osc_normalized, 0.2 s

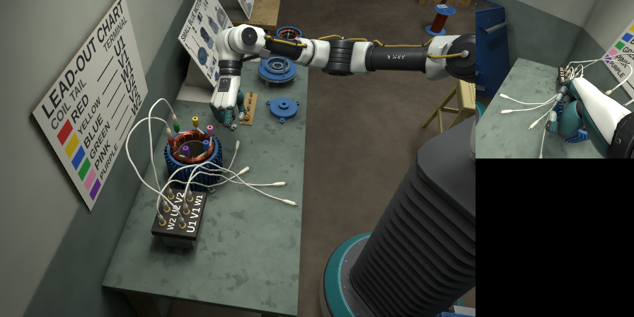R 467 -478 192, -11 31 -95, 82 56 9, 13, tips 18 27 107, 17 67 108, 7 43 74, -10 40 66, -21 39 59. Base. Camera 834 143 911, -33 -55 -77, -86 51 0

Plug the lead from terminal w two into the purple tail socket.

[-0.071, 0.068, -0.108, -0.065, -0.031, 0.185, 0.73, 0.000, 0.000, 0.000, 0.000, 0.000, 0.000, 0.000, 0.000, 0.000, 0.000, 0.000, 0.000, 0.000, 0.000, 0.000, 0.000, 0.000, 0.000]
